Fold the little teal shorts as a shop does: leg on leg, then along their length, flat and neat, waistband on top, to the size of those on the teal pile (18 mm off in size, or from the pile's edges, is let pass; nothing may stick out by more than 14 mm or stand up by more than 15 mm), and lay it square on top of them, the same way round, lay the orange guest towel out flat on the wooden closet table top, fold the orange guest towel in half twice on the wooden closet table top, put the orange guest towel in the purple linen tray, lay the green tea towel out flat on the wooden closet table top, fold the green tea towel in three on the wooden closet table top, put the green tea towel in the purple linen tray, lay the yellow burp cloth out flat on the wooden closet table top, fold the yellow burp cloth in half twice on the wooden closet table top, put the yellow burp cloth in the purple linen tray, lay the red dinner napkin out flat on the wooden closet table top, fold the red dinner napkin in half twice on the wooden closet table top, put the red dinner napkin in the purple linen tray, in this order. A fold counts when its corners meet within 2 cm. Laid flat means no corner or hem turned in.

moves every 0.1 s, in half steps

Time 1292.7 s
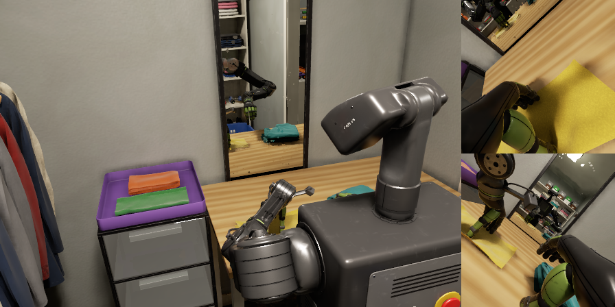C523 R585674499477582553467442575080t515499624i521594625m504594625r487595622l473595607e673650421 L533692521499600501521502402080t515501625i521406626m503404625r487408622l473407607e500648430

L499504496500508500500t500491501r500502500
L498504494500512500500t500495501i500501500
L498504494500514500500t500497500
R499498498 L498504494500514500500t500499500
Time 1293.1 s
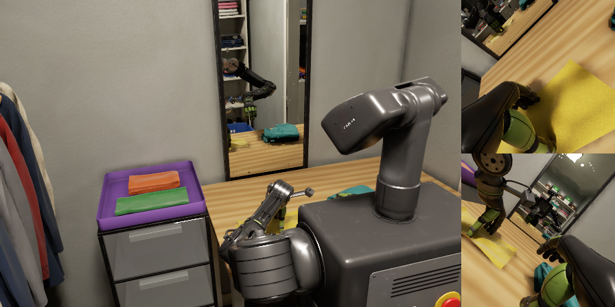C523 R585674499477582553467442575080t515499624i521594625m504594625r487595622l473595607e673650421 L534692521500600501513501401075t516497626i521408626m503406626r487409622l473407608e498648429

L498504494500516500500t499501500i500499500l500501501
L499504491500518500500t499502500r500501500
L499504491500520500500t499503499i500498499m501499500
L499504491500522500500
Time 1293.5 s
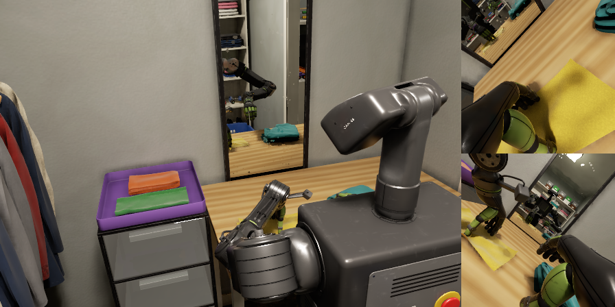C523 R585674499477582553467443575080t515499624i521594625m504594625r487595622l473595607e673650421 L534692520500600501499501400077t516499625i521407626m504406625r487410622l473408608e495648429

L500504490500522500500t499501500i500500499m501500500
L500504490500522500500t499500500m500501500r500501500l500501500
L499504488500522500500t499500500
L499504488500524500500t499501499
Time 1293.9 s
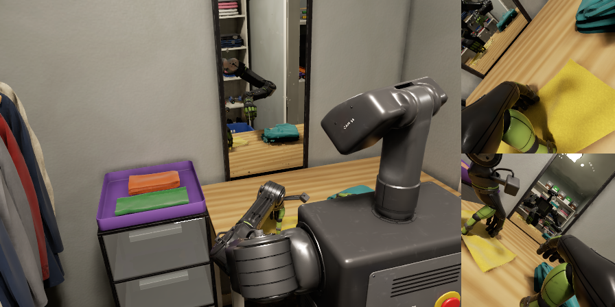C523 R585674499477582553467443575080t515499624i521594625m504594625r487595622l473595607e673650421 L534692519500600501483501401077t516499625i521407625m504406625r487411622l473409608e492649428

L499504488500526500500
L499504488500526500500r500501500l500501501
L501504487499526498500i500501500m501502500r500502500
L501504487499526498500
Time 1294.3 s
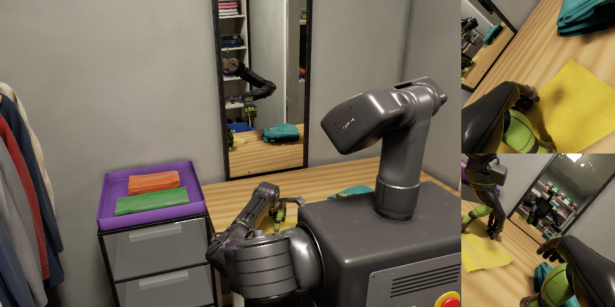C523 R585674499477582553467443575080t515499624i521594625m504594625r487595622l473595607e673650421 L535692517500600501465501406078t515500624i521408625m504406625r488412622l473410609e490648427

L499504486500526500500t500499500
L498504487500526500500m500502500r500501500l500501500
L499504486500526500500
L501504487500526500500i500501500r500502500l500501500
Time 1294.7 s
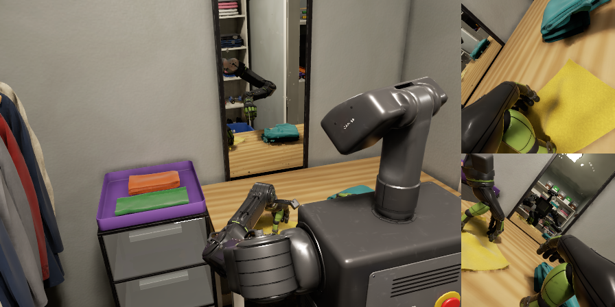C523 R585674499477582553467443575080t515499624i521594625m504594625r487595622l473595607e673650421 L535692515500600502448502415075t516498624i521408625m504408625r488413622l473411609e488648427

L499504488500528500500t499500500m500501500
L498504487499528498500l499501500
L497504485499526498500i500501500m500501500
L498504487500526500500t499500500
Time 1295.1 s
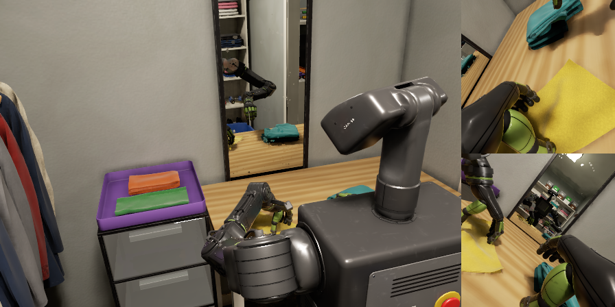C523 R585674499477582553467443575080t515499624i521594625m504594625r487595622l473595607e673650421 L536692513501600501432501426074t515498624i521409625m504409625r488414622l472413609e487647427

L499504486500526500500
L499504486500526500500t500499500r500501500l500501500
L499504486500524500500i500501500m500501500
L501504484500524500500
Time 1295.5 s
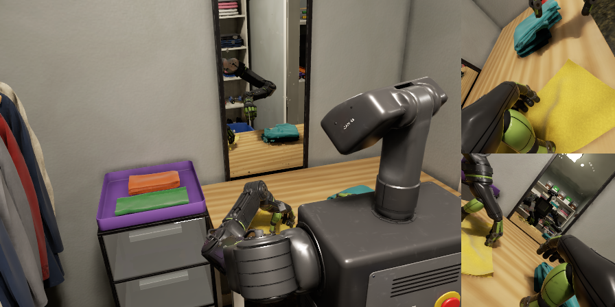C523 R585674499477582553467443575080t515499624i521594625m504594625r487595622l473595607e673650421 L536692511501600501420501440072t515497624i521410625m504409625r488415622l472414609e487646428

L500504483500524500500r500501500
L500504483499524498500i500501500m500501500l500501500
L503504483499522498500
L503504483500522500500i500502500m500502501r500501500
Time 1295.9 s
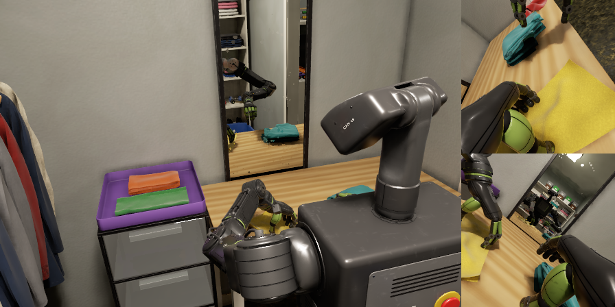C523 R585674499477582553467443575080t515499624i521594625m504594625r487595622l473595607e673650421 L537692508501600501411501454071t514496624i521410625m503410625r488416622l472415609e488645429

L501504484500522500500t501500500
L500504483499520498500t501499500
L500504483499518498500m501501500l500501500
L500504483498516501500r500501500
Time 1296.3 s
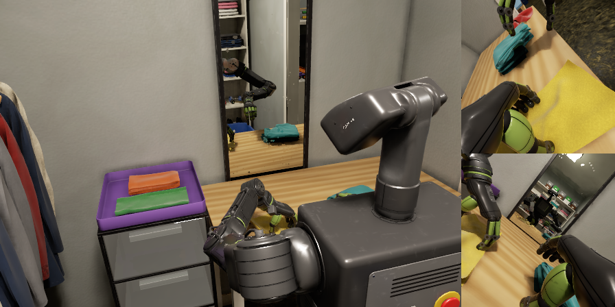C523 R585674499477582553467443575080t515499624i521594625m504594625r487595622l473595607e673650421 L537692506501600501406502466069t514496624i521412625m504412625r488417622l473415609e489644429

L501504482498516501500t501499500i500501500
L501504482500514500500m500501500r500501500
L501504484500512500500r500501500l500501500
L499504488498508501500
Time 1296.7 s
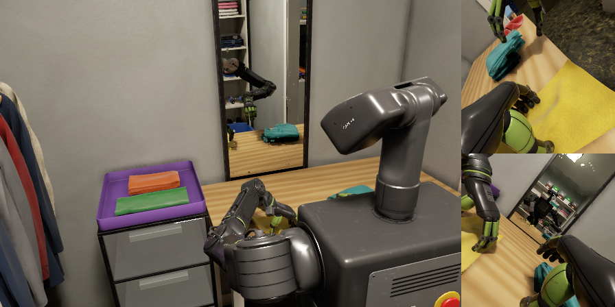C523 R585674499477582553467443575080t515499624i521594625m504594625r487595622l473595607e673650421 L538692503501600501403501475068t514495624i520412625m504413625r488418622l473416609e489644430

L499504491t501498500i501501500r500501500
L498504494499502498500
Li501502500
Lm501501500r500501500l500501500
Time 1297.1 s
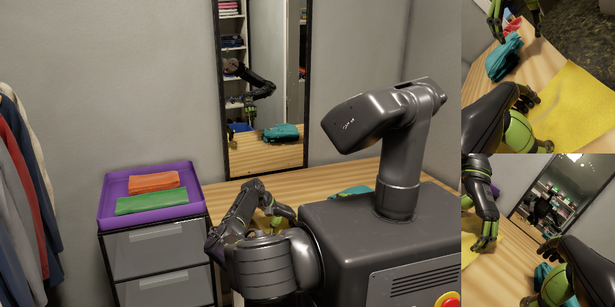C523 R585674499477582553467443575080t515499624i521594625m504594625r487595622l473595607e673650421 L538692503501600501403502476067t514495624i521413625m504413625r488418622l473417609e489644430

hold
L499504496t501498500r500501500
R497498500 Lm500501501
hold
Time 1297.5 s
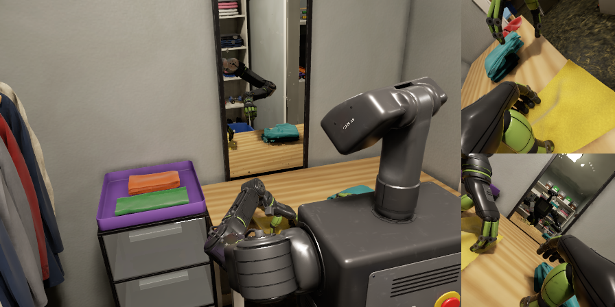C523 R585674500477582553467442575080t515499624i521594625m504594625r487595622l473595607e673650421 L538692503501600501403501476066t514495624i521414625m504414625r488419622l473418609e489644430

Lm500501501r500501500l500501500
Li500501500m500501500
Lt501498500m500501500
hold
Lt501498501r500499500l500499500
Lt501503501i500495501m500496501r500493500l500493500
L498504494498502501500t501508501i500490501m500490501r500485500l499486498
Lt501510500i500489500m500488500r500484500l499486496
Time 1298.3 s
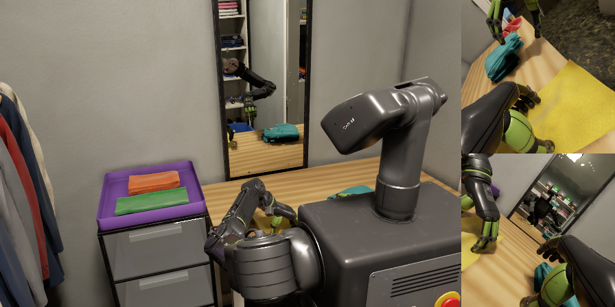C523 R585674500477582553467443575080t515499624i521594625m504594625r487595622l473595607e672650421 L538692503501600501403501477072t514497625i521410626m504411625r488413622l472410609e489644430

L498504494500502500500t501509499i499490499m500489499r500488499
L499504496500502500500t500506499i500495499m500491499l500495498
L498502497t501506499m500492500r500497500
L499502496498504501500t501506499i500499500m500492500
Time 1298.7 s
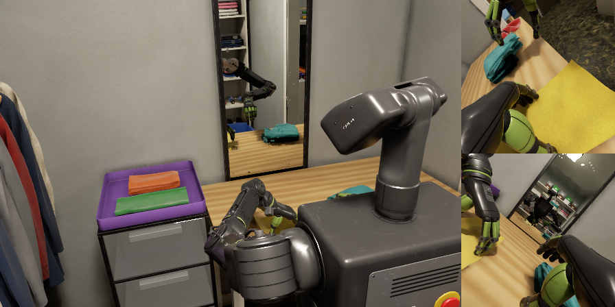C523 R585674500477582553467443575080t515499624i521594625m504594625r487595622l473595607e672650421 L538692503501600501402501478091t515505624i521401625m504399625r488400622l472400605e489644430

Lt501506499m501494500r500498500l500499500
L498502494500504500500r500499500
L499502491500504500500
L499502491500504500500t500501500m500499500
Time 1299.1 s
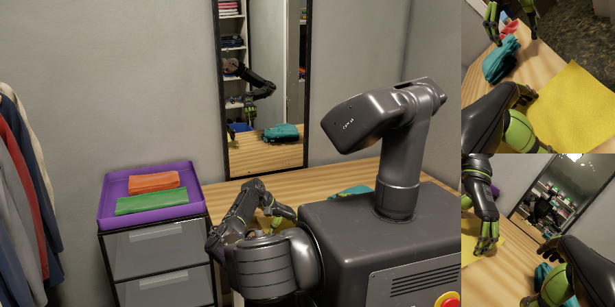C523 R585674500477582553467443575080t515499624i521594625m504594625r487595622l473595607e672650421 L538692502501600501402501480096t516510623i521399625m504396625r488399622l472401605e489644430

L500502493500504500500t499499501m500500501
L499502491498506501500m500501501
L499502491t500498501m500502501
L499502491500504500500t500495501i500503501m500501500r500505500l500502501
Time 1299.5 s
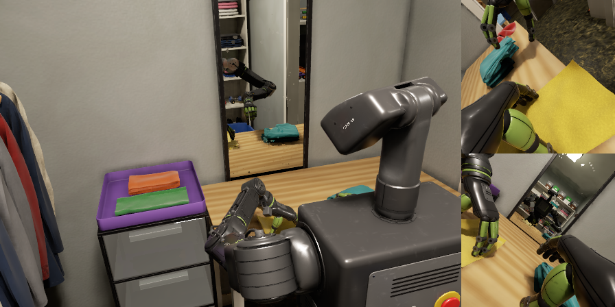C523 R585674500477582553467443575080t515499624i521594625m504594625r487595622l473595607e673650421 L538692501501600500401501483096t515509624i521400625m504396625r488399622l472401605e489644430

Lt500490502i500506501m500503500
L500502493t501484503i500508501m500505500
Li500507501
Lt501490502r500501500l500501500
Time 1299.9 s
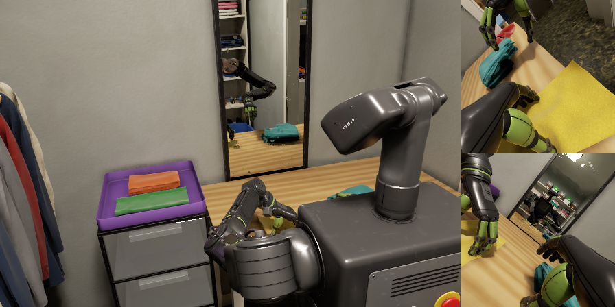C523 R585674499477582553467442575080t515499624i521594625m504594625r487595622l473595607e672650421 L538692501501600501401501484081t514500626i521407626m504401625r488404622l472403606e489644430

Lt501496500i500501500r500502500
Lt501500499i500499499l500501501
Lt501501499i500498499m500499500r500502500
Lt501501499m501500500r500502500l499499500
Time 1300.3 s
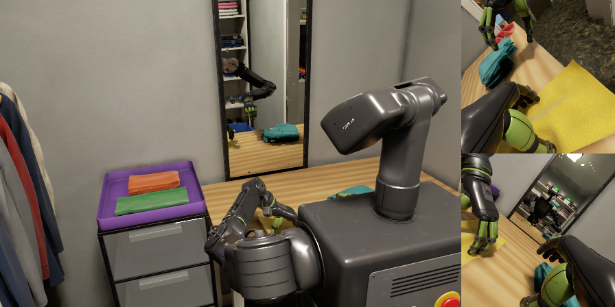C523 R585674500477582553467443575080t515499624i521594625m504594625r487595622l473595607e672650421 L538692501501600501401501484081t514500625i521407626m504401625r488406622l473406607e489644430

L498502497i500499500m500501500r500503500l500501501e498494501
R501498494503500500500 L498496497e497492502
R503502490507502502500t500499500i500501500m500501500r500501500 L498488497t501500500r500502500l500502501
R505506486509502506500 L499476496
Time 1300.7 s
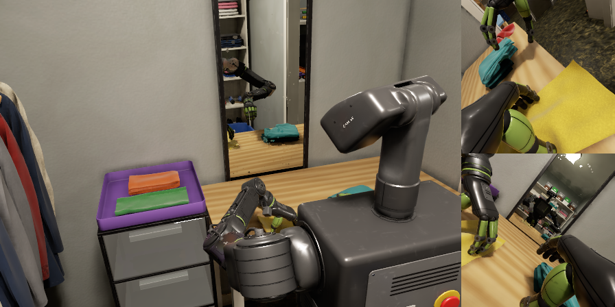C523 R585674499476580554468441574080t515499624i521594625m504594625r487595622l473595607e673651419 L538691501501600500401501485081t515500625i521406626m504402625r488408622l473407608e488643430

R504508482511502505500t500499500i500502500m500502500r500502500l500502499 L498466497t500506500i500493500m500498500r500491500l500493497
R502510479512504503500 L499464498
R499512476514504505500t500499500l499503499e494526465 L500466500t500504499i500497499m500499500r500493500
R497512472514504505500l499503499 L496470498500494497500i500501500
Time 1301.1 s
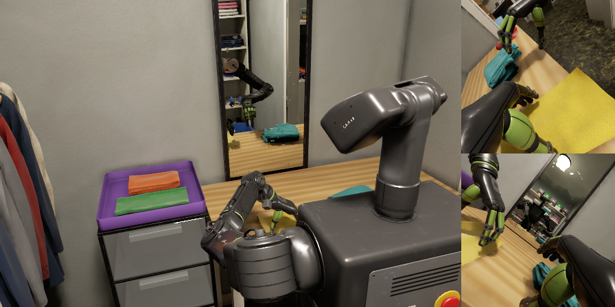C523 R586676495475574562472433569083t515498624i521596625m504596625r487596622l473595607e672655411 L538685501501600501401501484091t515506625i521400626m504400625r488400622l473401605e487641431

R492514471512504503500 L492474496502488496500t500497500i500503500m500503500r500503500l500502501
R481518467511504505500 L480474493502480493500t500492502i500504501m500504500
R470522462511506505500 L465474489505472489500t500495500i500504500m500505500r500504500l500504502
R457526457511506505500 L449476488505470486500t500495500i500501500m500501500r500503500
